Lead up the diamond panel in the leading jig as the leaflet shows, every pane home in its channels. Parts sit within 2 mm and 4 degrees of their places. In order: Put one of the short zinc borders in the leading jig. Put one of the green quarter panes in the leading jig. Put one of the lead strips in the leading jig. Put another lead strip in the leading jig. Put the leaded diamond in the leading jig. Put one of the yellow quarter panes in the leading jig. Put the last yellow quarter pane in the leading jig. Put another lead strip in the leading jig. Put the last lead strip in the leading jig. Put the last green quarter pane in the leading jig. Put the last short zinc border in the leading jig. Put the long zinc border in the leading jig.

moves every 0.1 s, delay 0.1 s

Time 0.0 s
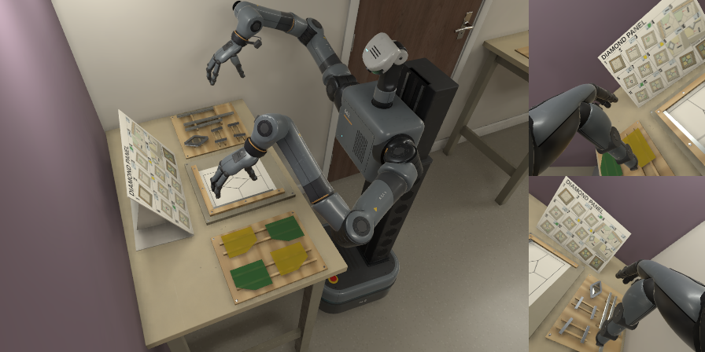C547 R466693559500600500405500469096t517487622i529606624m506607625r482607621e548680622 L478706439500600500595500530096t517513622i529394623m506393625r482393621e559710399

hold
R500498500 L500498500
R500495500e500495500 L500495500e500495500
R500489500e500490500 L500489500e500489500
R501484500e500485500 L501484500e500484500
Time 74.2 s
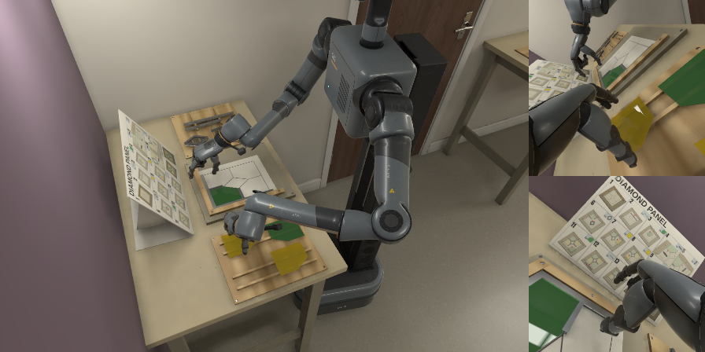C547 R443748492479597491411477460049t517502623i528591625m506544575r487541566e532715575 L480753422489599498536502407096t517509623i529397624m506396624r487460566e576685386

R488501536502474497500e476469551
R488500537502473496500
R488500537503472496500
R488500537503472496500
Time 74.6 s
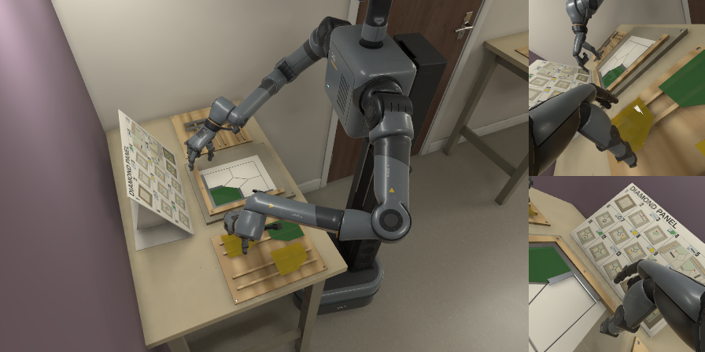C547 R439749507487599488433483428049t517501623i528591625m506544575r487541566e521700596 L480753423489599498536502407096t517509623i529397624m506396624r487460566e576685386

R488499538503473497500
R487499538504473497500
R487499538504473497500
R489498536504472498500
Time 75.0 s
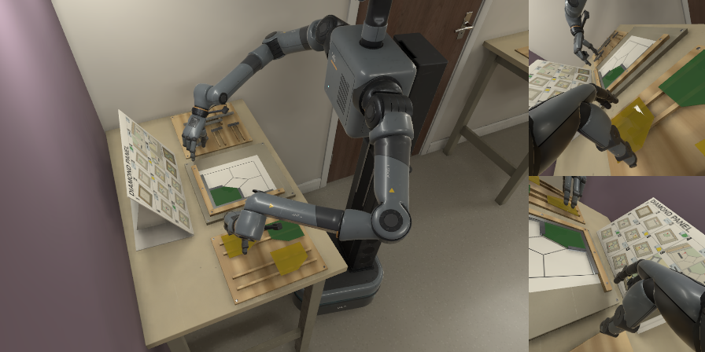C547 R434749524495599491466490407049t517501623i528591625m506544575r487541566e511682602 L480753423489599498536502407096t517509623i529397624m506396624r487460566e576685386

R491499535504472498500
R491500535504473498500
R491501534504475499500
R493502529504478500500
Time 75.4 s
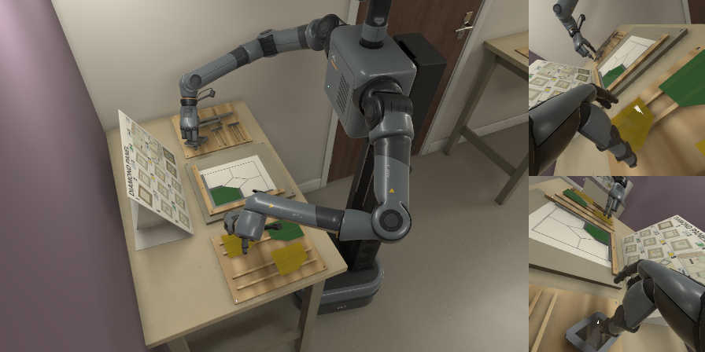C547 R430749539499600495504495400049t517501623i528591625m506544575r487541566e505679596 L480753423489599498536502407096t517509623i529397624m506396624r487460566e576685386

R495503522503482500500
R496502515502487499500
R498501509502492499500
R499500504
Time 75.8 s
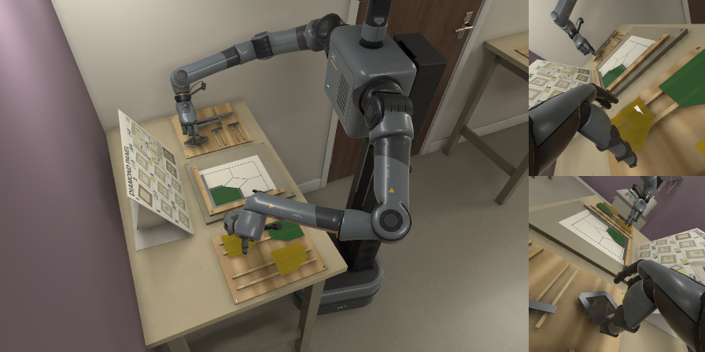C547 R428750546500600498524498403049t517501623i528591625m506544575r487541566e500678590 L480753422489599498536502407096t517509623i529397624m506396624r487460566e576685386

hold
hold
hold
R501506500
R501512500
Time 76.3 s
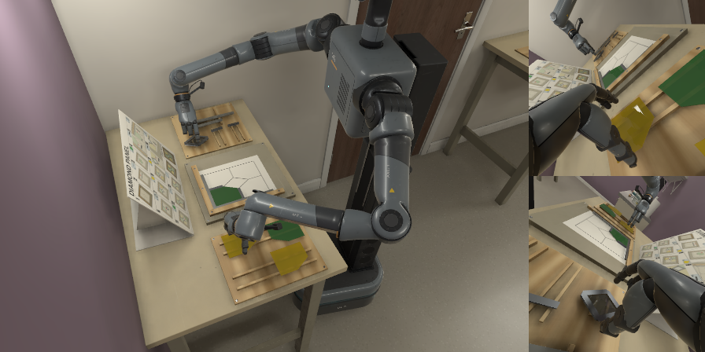C547 R428750547500600499525499403049t517501623i528591625m506544575r487541566e500678589 L480753423489599498536502407096t517509623i529397624m506396624r487460566e576685386

R502517499
R501518499
R501515499
R500509499
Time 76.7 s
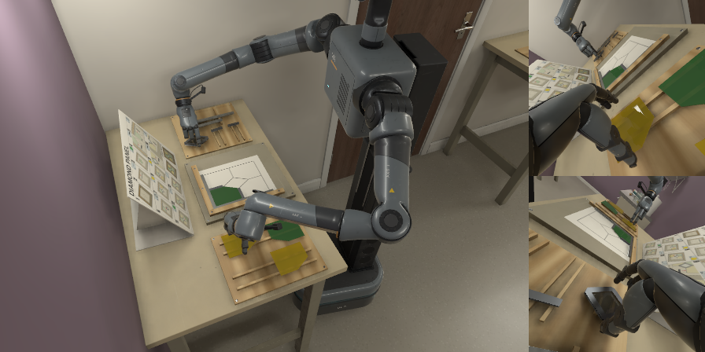C547 R429757546501600499525498403049t517501623i528591625m506544575r487541566e500681586 L480753423489599498536502407096t517509623i529397624m506396624r487460566e576685386

R500504500
R500501500
hold
hold
Rt500506500i499495500
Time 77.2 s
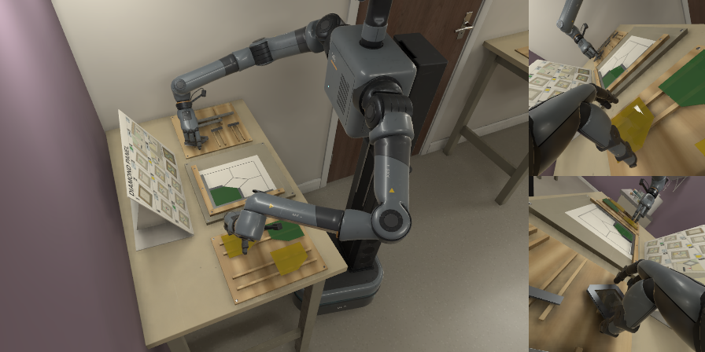C547 R429759546500600499525499403049t517501623i528591625m506544575r487541566e500681585 L480753423489599498536502407096t517509623i529397624m506396624r487460566e576685386

hold
hold
R500500500t500505500i499495500
Rt500505500
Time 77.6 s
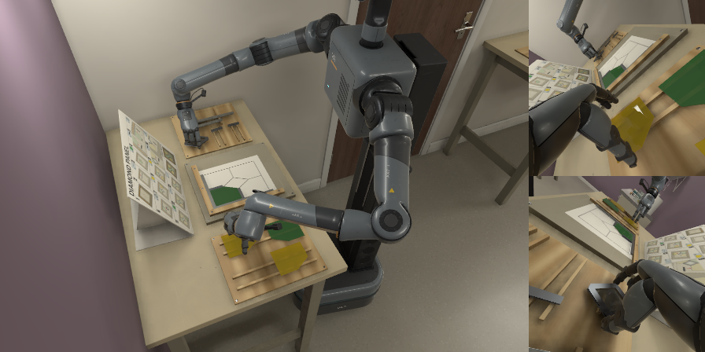C547 R429759546500600499524499403040t517507623i527585625m506544575r487541566e500681585 L480753423489599498536502407096t517509623i529397624m506396624r487460566e576685386

Rt500500501i500499500
Rt501504500i500497500m500500499
Rt501508500i500492500m500500497r500500497
Rt501510500i500491500
Ri499491500m500500497r500500497
Rm500500497r500500497
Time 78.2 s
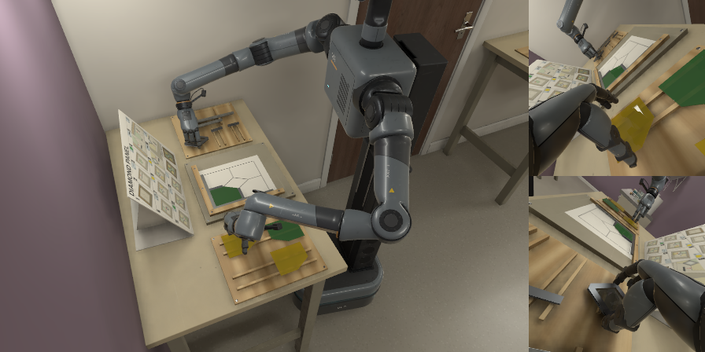C547 R429759546500600499524499403039t517508624i527585625m506544572r487541564e500681585 L480753423489599498536502407096t517509623i529397624m506396624r487460566e576685386

Rm500500497r500500497
Rm500500497
Rm500500497r500500497
R501497500
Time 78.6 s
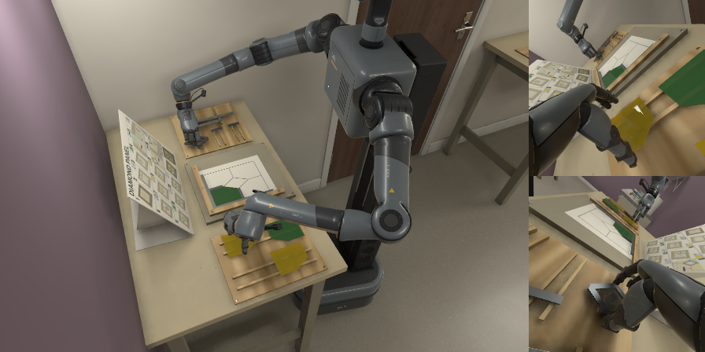C547 R429759546500600499524499403039t517508624i527585625m506544568r487541560e500681585 L480753423489599498536502407096t517509623i529397624m506396624r487460566e576685386

R502494500m500500497r500501497
R504488497
R509482490
R517479481m500501498r500501499
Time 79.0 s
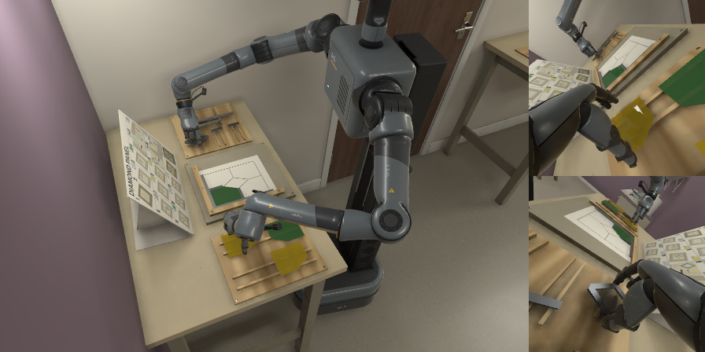C547 R431754544500600499524499403039t516508624i527584625m506544565r487542558e501680590 L480753423489599498536502407096t517509623i529397624m506396624r487460566e576685386

R525481472e510495522
R532486464e510497518
R537492457e510501513
R539496455e508504508
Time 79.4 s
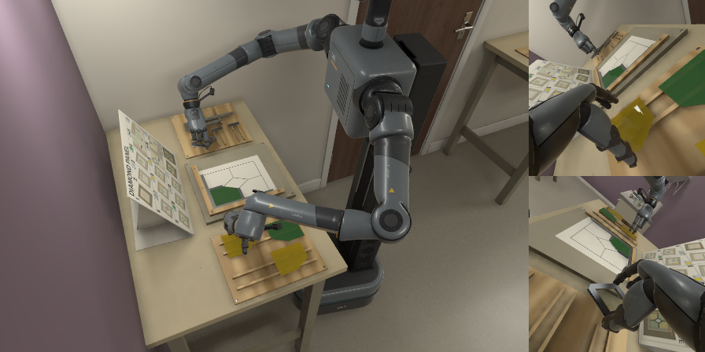C547 R443748529500600499524499403040t516508624i527584625m506545564r486542557e506680598 L480753423489599498536502407096t517509623i529397624m506396624r487460566e576685386

R539497456499499500500e506505504
R539497457e504505501
R539499457
R537501459
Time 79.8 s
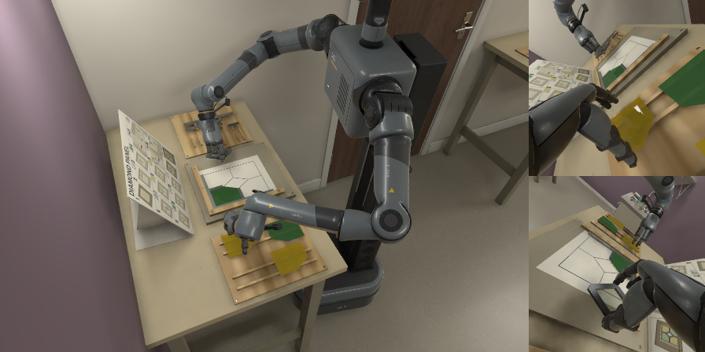C547 R460747510500600499525499403040t516508624i527584625m506545564r486542557e508682598 L480753423489599498536502407096t517509623i529397624m506396624r487460566e576685386

R534505463
R530510468
R522515476
R515517484
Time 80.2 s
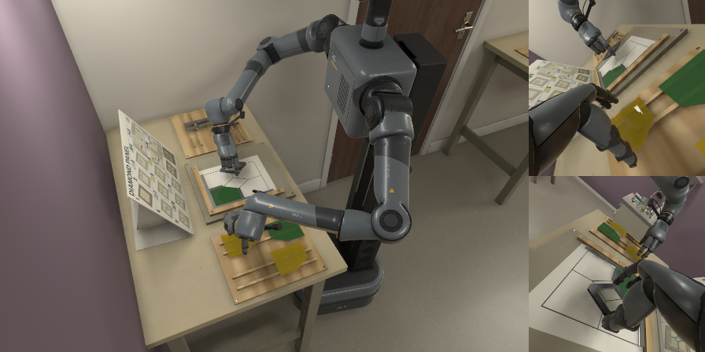C547 R472751496500600499525499403040t516508624i527584625m506545564r486542557e508687594 L480753422489599498536502407096t517509623i529397624m506396624r487460566e576685386

R509516490
R505513495
R501509499
R500504500
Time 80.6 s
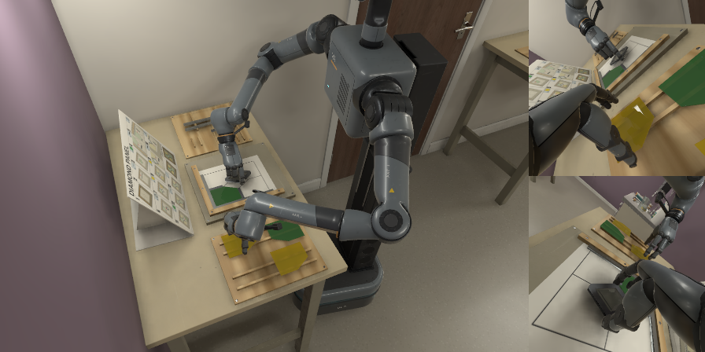C547 R474757493500600498525498403040t516508624i527584625m506545564r486542557e509690591 L480753422489599498536502407096t517509623i529397624m506396624r487460566e576685386

R501501500
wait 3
R500500500t501505500i500496500
Rt500499500i500499500
Ri500501500
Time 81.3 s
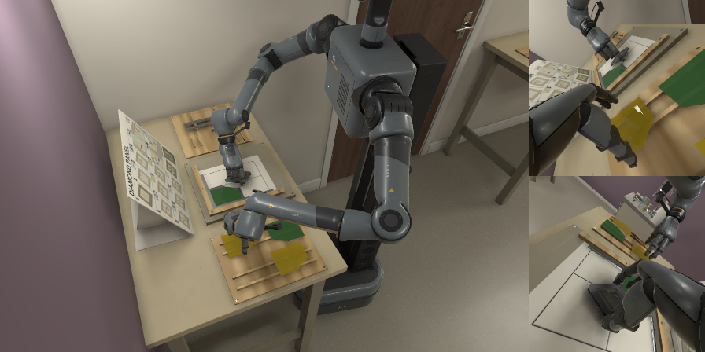C547 R475758493500600498525498403040t516508624i527585625m506545564r486542557e509690591 L480753423489599498536502407096t517509623i529397624m506396624r487460566e576685386

Rt500498500i500502500
Rt500498500i500502500
Ri500502500
Rt500498500i500503500m500499505r500499504
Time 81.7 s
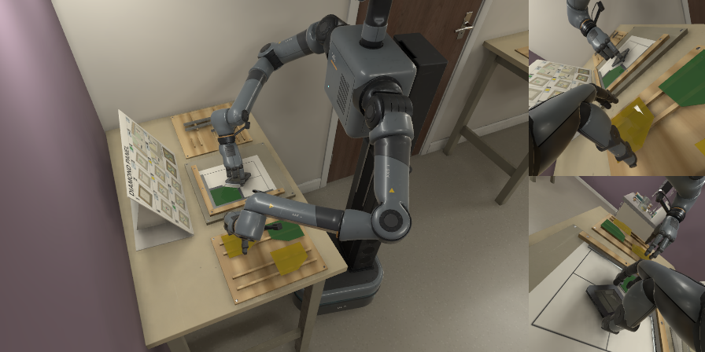C547 R475758493500600498525498403044t516505624i527587625m506545564r486542557e509690591 L480753422489599498536502407096t517509623i529397624m506396624r487460566e576685386

Rt500498500m500500506r500498506
R500500501m500500506r500498507
R500500501499500500500m500500506r500499505
R501498502495500498500t501499500m500500505r500500504
